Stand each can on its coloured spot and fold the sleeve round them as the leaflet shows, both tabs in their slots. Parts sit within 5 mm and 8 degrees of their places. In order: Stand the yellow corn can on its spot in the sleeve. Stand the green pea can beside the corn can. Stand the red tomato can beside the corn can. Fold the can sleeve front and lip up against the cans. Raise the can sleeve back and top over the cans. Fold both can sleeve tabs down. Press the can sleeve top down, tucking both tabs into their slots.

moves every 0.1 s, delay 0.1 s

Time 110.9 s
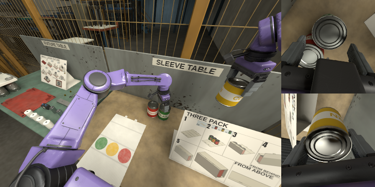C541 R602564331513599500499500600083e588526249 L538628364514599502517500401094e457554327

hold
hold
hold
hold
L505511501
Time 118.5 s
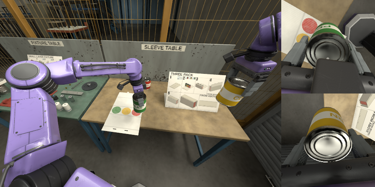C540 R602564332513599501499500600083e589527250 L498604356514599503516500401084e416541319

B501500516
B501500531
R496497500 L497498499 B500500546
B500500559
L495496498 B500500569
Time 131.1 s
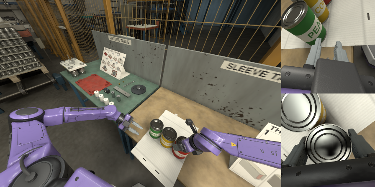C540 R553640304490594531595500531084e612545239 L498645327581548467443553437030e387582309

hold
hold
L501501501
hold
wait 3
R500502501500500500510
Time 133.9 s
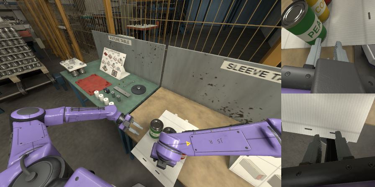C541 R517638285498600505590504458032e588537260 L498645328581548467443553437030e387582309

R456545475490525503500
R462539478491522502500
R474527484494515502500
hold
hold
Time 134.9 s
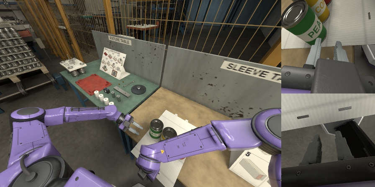C541 R502654277495600494574500433032e573551275 L498645328581548467443553437030e387582309

R504527505
R505518506
R505508507
R505502506
R505497505
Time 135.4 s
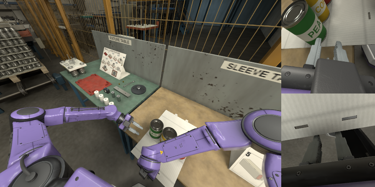C541 R504661279495600495574500433032e572553276 L498645328581548467443553437030e387582309

R504492504
R505484504
R505476505
R507468507
R509462510
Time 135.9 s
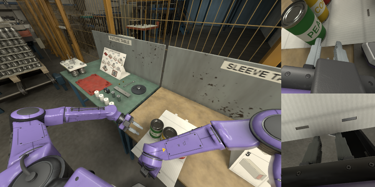C540 R505656280495600495574500433032e574552275 L498645328581548467443553437030e388582309

R511458513
R514457517 L501500500
R517458520 L503501499
R520460524 L505503498
R523463527 L512507495
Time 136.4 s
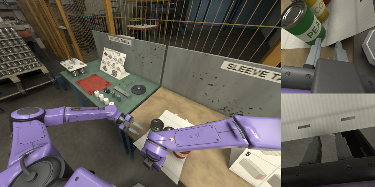C540 R509641284495600495574500433032e581545269 L498645328581548467443553437030e388582309

R524468528 L519511493
R520478523 L524515491
L525515491
R506495507 L519512493
hold
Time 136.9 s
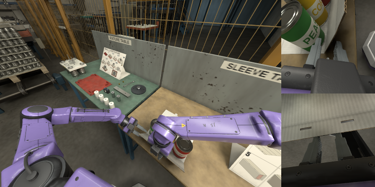C541 R516631292495600495574500433032e588541263 L505650324581548467443553437030e391584313

hold
hold
hold
L501500500500500501470
hold
hold
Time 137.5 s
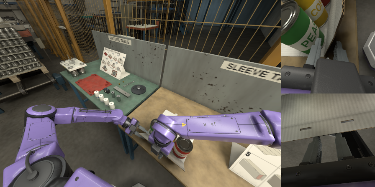C540 R516631292495600495574500433032e588540263 L507651324581548467443553437023e393585315

L500500500
R501499501
R506497506503500498500
R511495512505500496500
R515496516506501495500
R516499519
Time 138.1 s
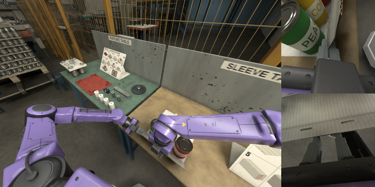C541 R517630293496600497574501433032e588539262 L507651324581549467443553437005e394585315

R517505519
R517510519e502503501
R517517519
R516521519
R515523518
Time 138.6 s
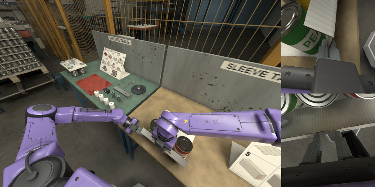C540 R523632300499600500574501432032e589540262 L507651324581549468443553437005e394585315

R514522517
R509522510
R504522503
R501520500
hold
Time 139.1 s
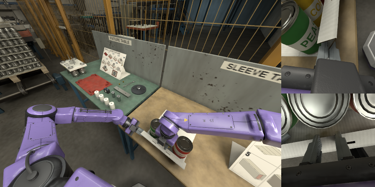C540 R527639304500600500573500432032e589543264 L507651324581549467443553438005e394585315

hold
R500504499500499500500
hold
hold
R499501498
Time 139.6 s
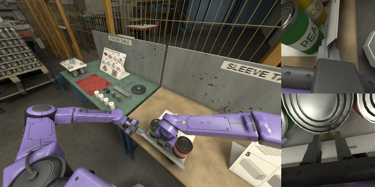C541 R527642304500600500574500433032e588545265 L507651323581549467443553438005e393585315

R500498499
R504480504
R511461511500500500500
R523451523502500498500
R535455532505500496500 L501499501500500500521
R546470542507500494500
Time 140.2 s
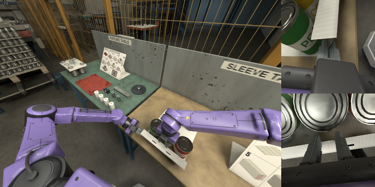C541 R530633306500600501574500433032e590541262 L507651324581549467443553437005e394585315

R554486549509500493500 L497498502
R559496553510500492500 L483489508
R561503555510501491500 L470479515499500500500
R561509554511501490500e500506504 L472473521493501501500
R559516552511500489500 L485473524487502503500
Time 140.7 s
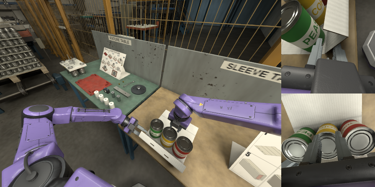C541 R549626323509599511574501433032e593539258 L503649325581549467442553437027e391583313

R557528549512500489500 L501475527481503504500
R554539546512500489500 L513477528477503505500e528501526
R552547544513500490500 L519478529476503506500
R550550542513500490500 L521478528475503506500
R548551540513499489500 L521478528476504506500
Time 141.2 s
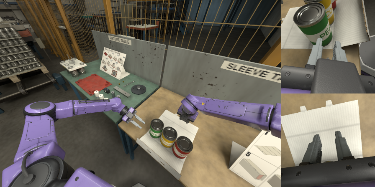C541 R571636341522594524573500432032e593545262 L502639335577545455438534429026e396582317

R545549538512499490500 L521477528476503505500
R534537528509499492500 L522478528476503505500
L524478528475502504514
L527478527475501502500
L530478526475499500500
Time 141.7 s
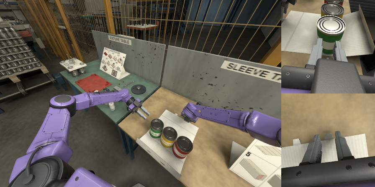C541 R587652354533587536574500433032e592557268 L511631346571534439433505426027e413582327

R500501500 L532478525476498498500
L534479526475497497500
L535479526475497497500
L533481525476497497500
L525485518482498498500
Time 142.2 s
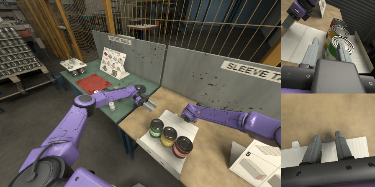C541 R588653354534587537574500433032e592558269 L524622357573509432435479427040e438589332

hold
hold
hold
L500500501
hold
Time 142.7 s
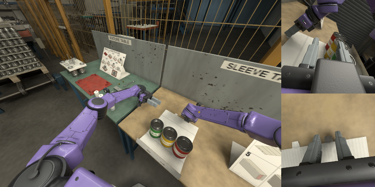C541 R588653354534587537574500433032e592558269 L529619360574500432435471430040e444592331

hold
hold
R501506502
R501512504
R501516505
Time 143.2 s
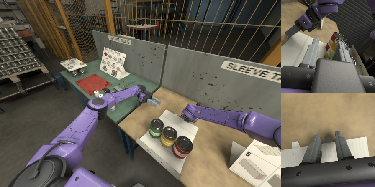C540 R588654355533587537574500433032e592559269 L529619360574500432435471430040e445592331

R501515504
hold
hold
R500503499500500500481
hold
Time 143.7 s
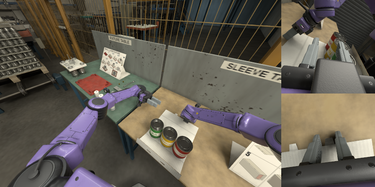C540 R588657356534587537574500433032e591562271 L529619360574500432435471430040e445592331

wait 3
R500503500500500500492
R500502500
R500498499
R500492499
R500484499
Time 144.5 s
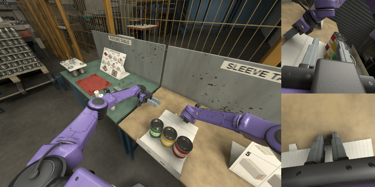C540 R588657356534586537574500433020e591561270 L529619360574500432435471430040e445592331

R499475498
R497464495
R494456492
R490448487e503462483
R485442482e502458479
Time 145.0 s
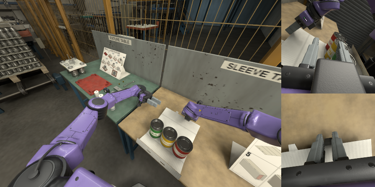C541 R587648355534586537574500433020e592555267 L529619360574500432435470430040e445592331

R479438475e500455476
R473439469e500455472
R468443462e499457470
R464449458e498460469 L501499498
R462458456e496465471 L506499494
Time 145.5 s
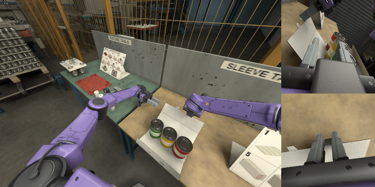C541 R580626346534586538574500433020e592539258 L529619360574500432435470430040e445592331

R464467458 L513499490500499500500
R473479469 L518499486
L521499485500499499500
L516500489
R498500498
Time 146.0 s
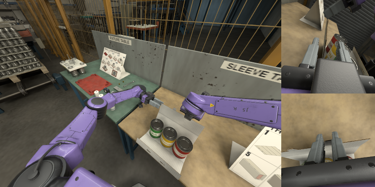C540 R568613333534586538574500433020e591528250 L534619357574500433436471429040e444591332

hold
L501500499
hold
L500500499501500500460
hold
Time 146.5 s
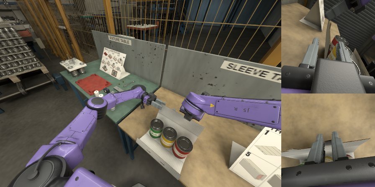C540 R567613332534586537574500433019e590528250 L536619355574500433436471429040e444591331

hold
hold
R499501499500500501504
hold
hold
hold
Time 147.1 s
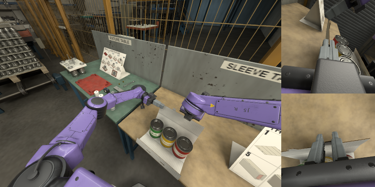C540 R567613333534586538574500433019e591528249 L536619355574500433436472429001e444591331

hold
hold
R499501500500500500526
hold
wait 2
R499499502497500503530 L499499499501500499500
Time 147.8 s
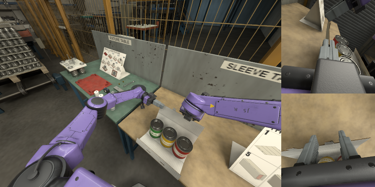C541 R567613332534586538574500433045e591528250 L536619355574500433436472429001e444591331

R497499505491500507500 L497498498504500496500
R494498509486500512500 L495498496508500493500
R491499510483500515500 L494498494511500491500
R488499510482500516500 L493498493512500490500
R485500508481500516500 L493498492513500489500
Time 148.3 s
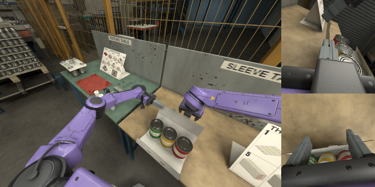C541 R566613334525593528574500433075e592531252 L535618354574500433434479427001e442591332

R481500506481500516500 L493498493512500490500
R477501504481500517500 L494499494510500491500
R475501499485500514500 L496499496508500493500
R476501491490500510500
R477501484
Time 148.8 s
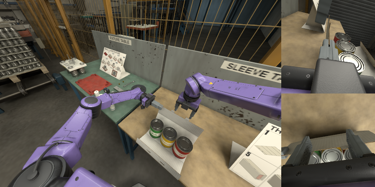C541 R559613337504600504574500432075e590539260 L533618351574500433433497426001e437590331

R480501480
R482501479
R483503480
R488505486
R493510491 L500500501
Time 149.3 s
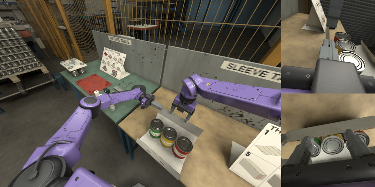C540 R551613331500600501574501433075e591538259 L533618351574500433433500426001e436590332

R497514497
R501516501
R503516504
hold
R495507494500500500519
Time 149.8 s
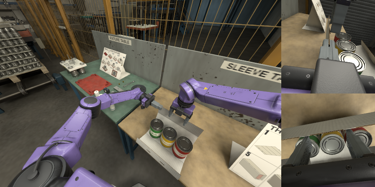C540 R550618329500600500574500432075e591539260 L533618351574500433433500426001e436590332

R480507477
R466510460e499489493
R456512449
R453513445501500499500
R452514444
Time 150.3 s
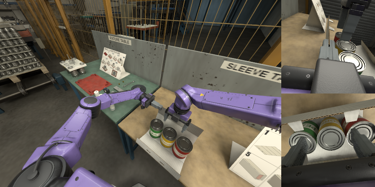C541 R542621321500600501574500432094e591538259 L533618351574500433433500426001e436590331

R452514444
R452514444
R453517444
R455524446
R459534451500499500500
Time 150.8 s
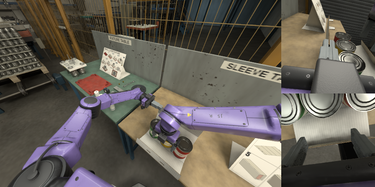C540 R524627301501600502574500432094e586535259 L533618351574500433433500426001e436590332

R464546458
R473556469e466519527
R484565481e469526528
R494560493e476527524
R503545502
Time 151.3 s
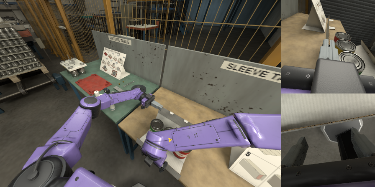C540 R510644286502600502574500433094e575539268 L533618351574500433433500426001e436590332

R508520508
R510495511
R512477514
R513467516
R516465519 L498499498
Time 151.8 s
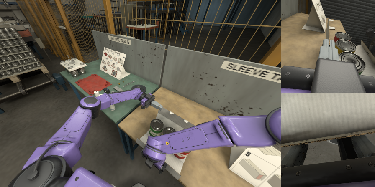C541 R512652288501600502574500433094e574543271 L533618351574500433433500426001e436590331

R519465523 L495498495
R522469526500500500500 L491497489501500501540
R523473527 L485498483501500502540
R524478527 L484498480504500506535e467489496
R523483527 L486498482508500511500
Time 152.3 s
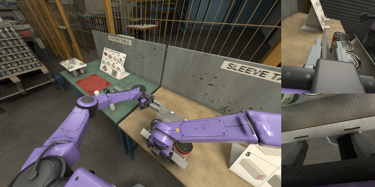C541 R520639296501600502574500433094e582538265 L531617349574501433433500426042e432589331

R521488524 L491496486511500516500
R517493519 L494496488514500520500
R512496514 L492496485515501521500
L486496479515501522500
L483497474514501521500
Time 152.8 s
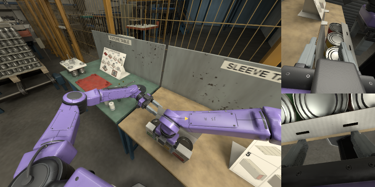C541 R527634304501600501574500433094e587538262 L526616343572524435434498425050e422579330

L482500472513501520500
L483504476512501518500
L485508480510502515500
L487511483507502511500
L489514485
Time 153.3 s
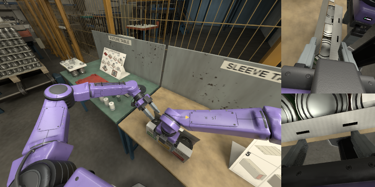C540 R528634306501600502574500433094e587538262 L520616334562552441434495425051e414567327

L490515487
L492515490
L494513493
hold
hold
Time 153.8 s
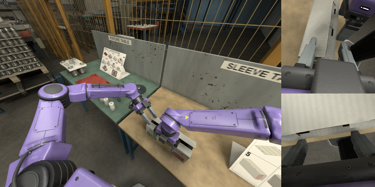C540 R528634305501600502574500433094e587538262 L516621330559557443434494426050e412567326

hold
L500501499
hold
hold
R501500501 L499505498
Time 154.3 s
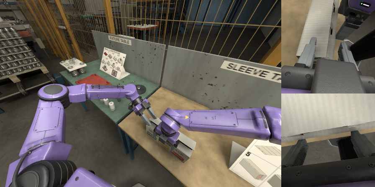C541 R528634305501600502574500433094e587538262 L516622330559557443433494426050e411567326

L498508497
L498510497
R501500501 L499509498
R502500502 L499509499
L500508499
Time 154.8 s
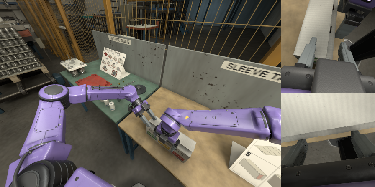C540 R528634306501600502574500433094e587538262 L515625329559557442433494426050e411568326

R502500502 L500509500
L500509500
L500509501
R501500501 L500509501
L500508501
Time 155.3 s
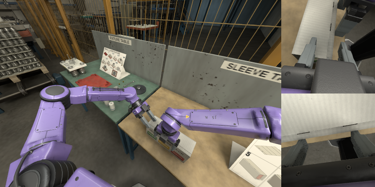C540 R529634306501600502574500433094e587538262 L515627329559557442433494426050e411569326

L500507500
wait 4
R501500502
R501500503
hold
hold
hold
R496489490 L493491507
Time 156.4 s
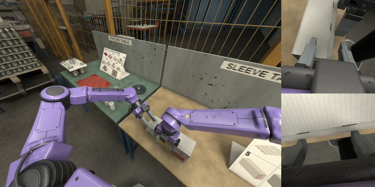C540 R529634307501600502574500433094e588539263 L515627329559557443433495426050e411569327

R493477478e502481484 L486475513
R496462467 L476463522
R503453463 L469456526500500501540
R510448463 L464458528500500500540
R513449466 L464461529500500500531
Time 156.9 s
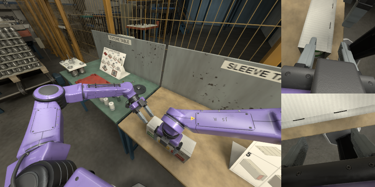C541 R528625299501600502574501433094e589532255 L510619334559557443433494426063e408566324

R511463476 L473473523
R507478486 L484484515
hold
hold
hold
